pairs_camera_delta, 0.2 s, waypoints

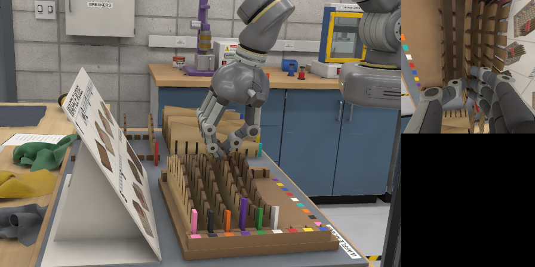R 43 21 959, -27 88 39, -94 -16 -29, 0, tips 0 -12 174, 30 10 178, 0 10 177, -30 10 178. Base. Camera 428, 5 -96 -27

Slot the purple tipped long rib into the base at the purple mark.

position x=+1 y=+12 z=+2 rotation rx=-2.3 ry=-0.1 rz=-0.4 thumb thumb_x=+0 thumb_y=+22 thumb_z=-11 index index_x=+0 index_y=-15 index_z=-7 middle middle_x=+0 middle_y=-14 middle_z=-6 ring ring_x=+0 ring_y=-15 ring_z=-7 | base forward=+0 left=+0 turn_left=+0.0
